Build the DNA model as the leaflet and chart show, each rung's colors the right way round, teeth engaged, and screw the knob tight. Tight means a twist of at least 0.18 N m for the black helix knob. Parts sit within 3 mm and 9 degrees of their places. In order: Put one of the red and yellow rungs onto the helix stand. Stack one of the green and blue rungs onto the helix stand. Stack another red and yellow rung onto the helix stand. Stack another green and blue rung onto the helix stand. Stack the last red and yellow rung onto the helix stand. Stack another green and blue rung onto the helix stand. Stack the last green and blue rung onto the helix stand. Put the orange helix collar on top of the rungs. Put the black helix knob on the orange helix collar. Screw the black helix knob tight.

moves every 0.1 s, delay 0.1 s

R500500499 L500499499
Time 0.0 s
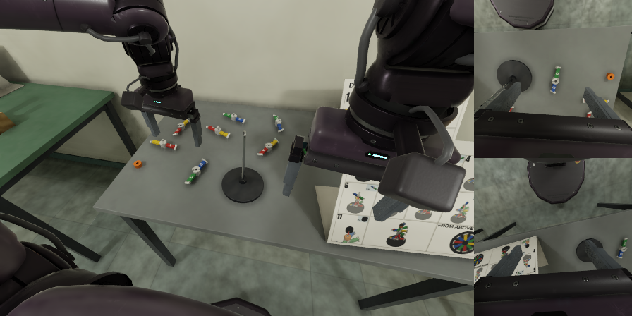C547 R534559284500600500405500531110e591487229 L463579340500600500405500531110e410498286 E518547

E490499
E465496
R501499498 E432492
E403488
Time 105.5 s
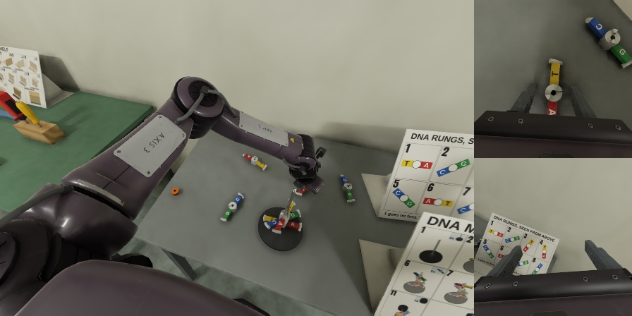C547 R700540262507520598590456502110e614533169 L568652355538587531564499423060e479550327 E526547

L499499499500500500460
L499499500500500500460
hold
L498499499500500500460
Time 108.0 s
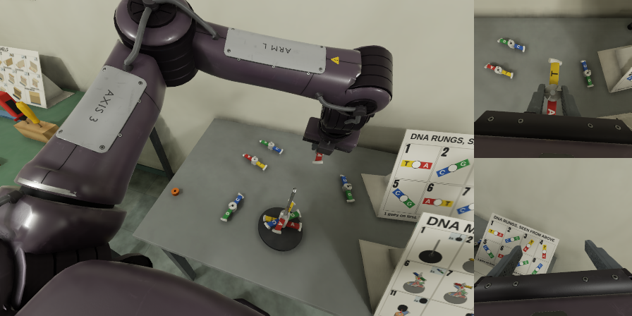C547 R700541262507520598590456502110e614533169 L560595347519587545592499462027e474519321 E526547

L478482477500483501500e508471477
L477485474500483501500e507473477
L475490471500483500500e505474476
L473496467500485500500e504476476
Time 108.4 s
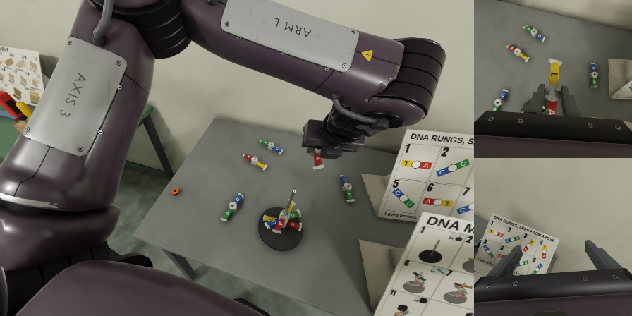C547 R700541262507520598590456502110e614533169 L551588337507587548599500487027e476507312 E526547

L473501465500487500500e503477474
L475505466499490500500e503478472
L479508470499494500500e502483477
L482509475499497500500e502492488
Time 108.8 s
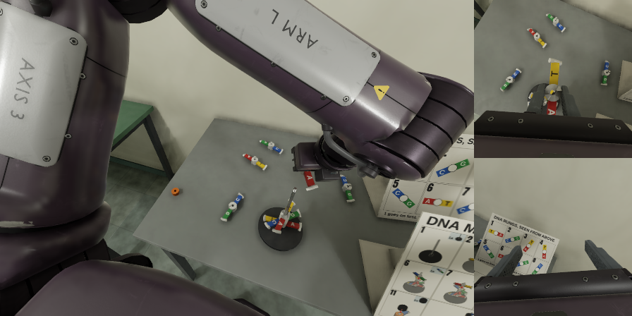C547 R700541262507520598590456502110e614533169 L540589323498587549600499504027e476496301 E526547

L487509482
L491508488
L495504493
hold
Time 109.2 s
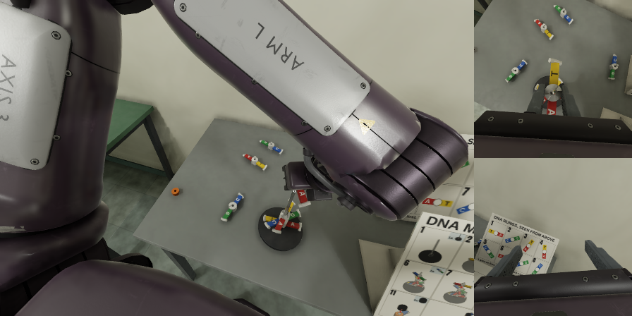C547 R700541263507520598590456502110e614533169 L536593316497588548600500506027e476494299 E526547

hold
hold
L498500500
L498501500
L497502499
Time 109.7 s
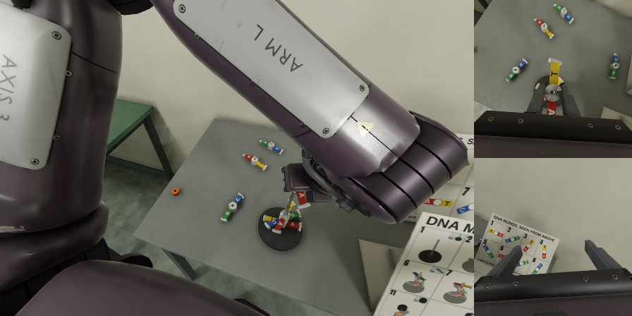C547 R700541263507520598590456502110e614533170 L535593315497588548600500506027e475494299 E526547

hold
L498501500
L499501500
L499501500
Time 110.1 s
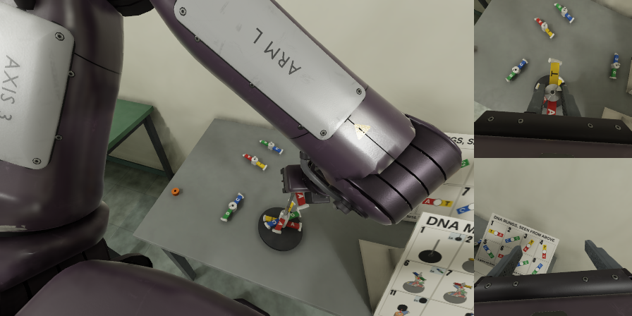C547 R700541263507520598590456502110e614533169 L535594315497588548600500506027e476494299 E526547

L498502499
L498503499
L498503499
L499503500
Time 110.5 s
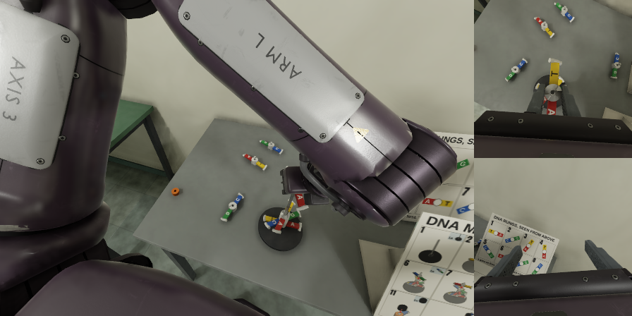C547 R700541263507520598590456502110e614533169 L535595315498588548600500506027e476494299 E526547

L499504500
L499505499
L498503499
hold
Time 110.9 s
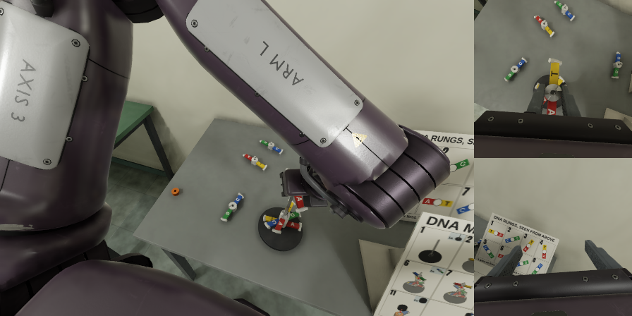C547 R700541263507520598590456502110e614533169 L535597315497588548600500506027e477495300 E526547

hold
hold
L499500499
L499501499
hold
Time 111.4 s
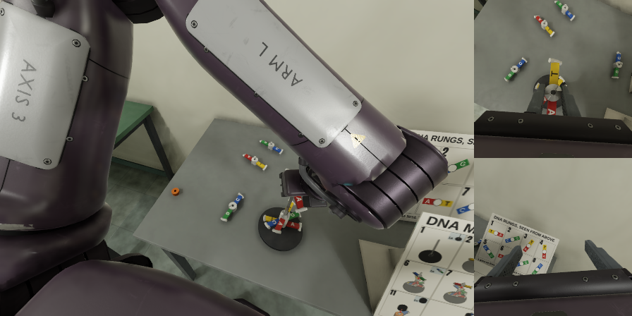C547 R700541263507520598590456502110e614533169 L535597315498588548600500506027e477496300 E526547

L498501500
L498501500
L498501500
L499501499
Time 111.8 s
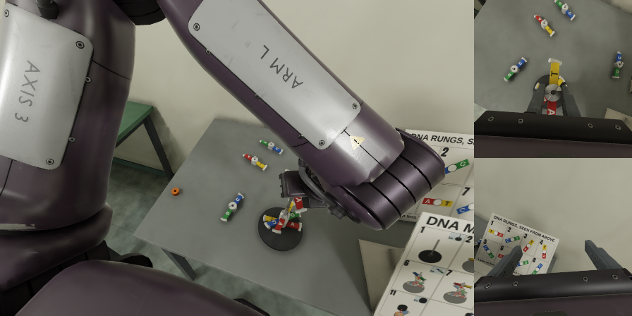C547 R700541263507520598590456502110e614533169 L535598315498588548600500506027e478496300 E526547

L499501499
L499501499
L498502500
L498503500
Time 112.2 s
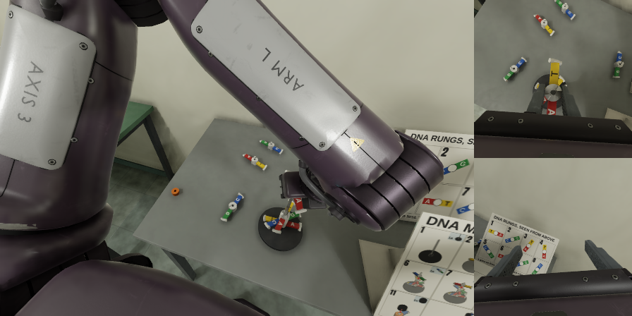C547 R700541263507520598590456502110e614533169 L535599315498588548600500506027e478496300 E526547

L498504499
L498505499
L499505500
L499505500
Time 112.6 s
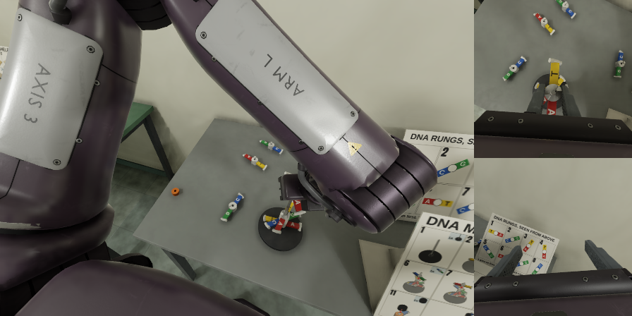C547 R700541263507520598590456502110e614533169 L535601315498588548600500506027e479497301 E526547

L498505499
L498505499
L499505499
L499505499
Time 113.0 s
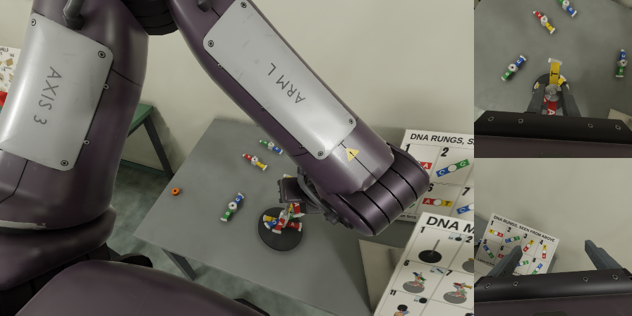C547 R700541263507520598590456502110e614533169 L535603315497588548600500506027e480498302 E526547

L498505500
L498505500
L499504499
L499504499
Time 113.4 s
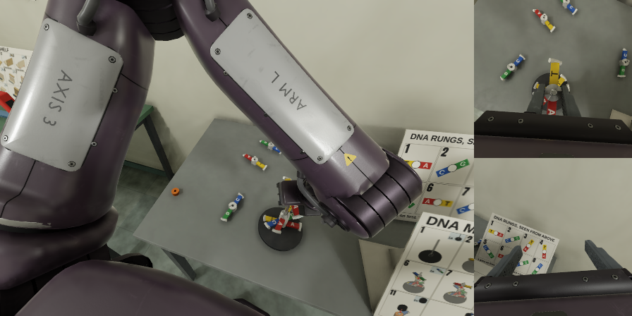C547 R700541263507520598590456502110e614533169 L535606315497588548600500506027e482500302 E526547

L498505500
L498505500
L499505499
L499505499
